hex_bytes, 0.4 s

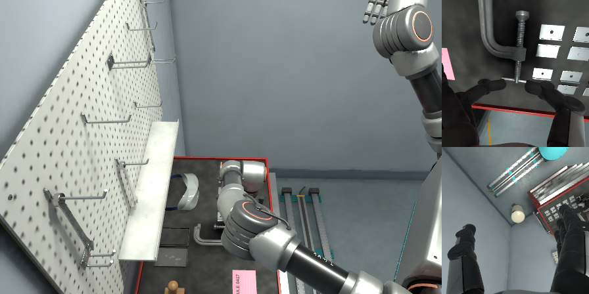R 499 451 1054, 0 100 0, -53 0 -85, 126, tips 0 -75 145, 23 74 147, 0 74 147, -23 74 147. L 76 1030 662, -10 99 -9, 3 9 100, 26, tips 0 23 129, 23 -102 129, 0 -21 131, -23 -102 129. Base. Camera 1088, 0 71 71, 100 0 0

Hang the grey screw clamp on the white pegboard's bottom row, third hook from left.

8008008008008008000008008008008008008008008008008008008007F58138AB8087F57DBCB9800800800800800800800800800800800800800800800
